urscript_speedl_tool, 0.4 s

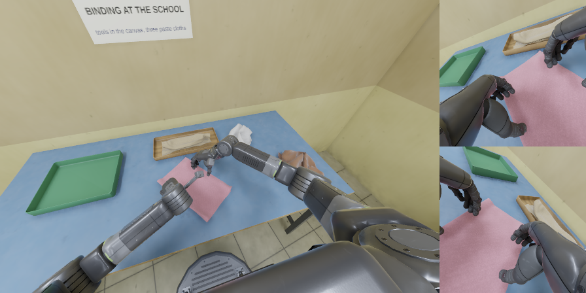R -90 615 423, -14 98 -16, -87 -4 48, 65, tips 15 6 125, 21 86 125, 4 87 125, -12 88 121, -27 88 110. L -171 617 311, 11 98 17, 73 4 -68, 65, tips 15 -7 125, 21 -87 126, 4 -87 125, -13 -87 121, -28 -89 109. Base. Camera 664, 0 73 69, 100 0 0

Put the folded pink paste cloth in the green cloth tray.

speedl(in_tool([-0.003, 0.001, 0.021, 0.00, 0.00, 0.00]), a=5) # right
rq_move(83) # right
set_thumb([0.000, 0.000, 0.000]) # right
set_index([0.000, 0.000, 0.000]) # right
set_middle([0.000, 0.000, 0.000]) # right
set_ring([0.000, 0.000, 0.000]) # right
set_little([0.000, 0.000, 0.000]) # right
speedl(in_tool([-0.002, 0.003, 0.018, 0.00, 0.00, 0.00]), a=5) # left
rq_move(82) # left
set_thumb([0.000, 0.000, 0.000]) # left
set_index([0.000, 0.000, 0.000]) # left
set_middle([0.000, 0.000, 0.000]) # left
set_ring([0.000, 0.000, 0.000]) # left
set_little([0.000, 0.000, 0.000]) # left
set_base([0.000, 0.000, 0.000])
